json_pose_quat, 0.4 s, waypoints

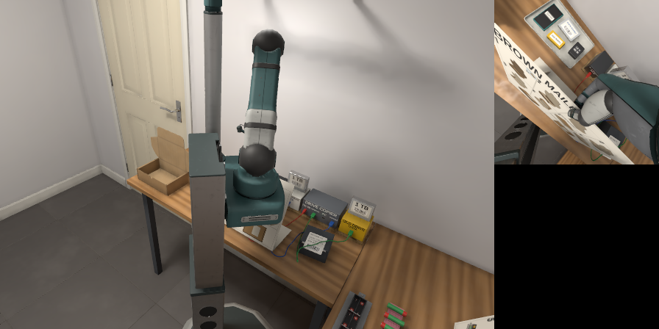R 113 321 264, -41 -48 -77, 53 56 -64, 0, tips 15 41 123, 17 53 124, 4 53 123. Base. Camera -130 -758 1005, 17 82 -54, 98 -17 6
{"arm": {"position": [0.113, 0.321, 0.264], "rotation": [0.112, -0.342, -0.877, 0.319], "gripper": 0.000, "thumb": [0.015, 0.041, 0.123], "index": [0.017, 0.053, 0.124], "middle": [0.004, 0.053, 0.123]}, "base": [0.000, 0.000, 0.000]}

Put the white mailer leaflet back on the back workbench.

{"arm": {"position": [0.114, 0.321, 0.262], "rotation": [0.111, -0.342, -0.876, 0.320], "thumb": [0.018, 0.065, 0.111], "index": [0.020, 0.036, 0.116], "middle": [0.004, 0.050, 0.122]}}
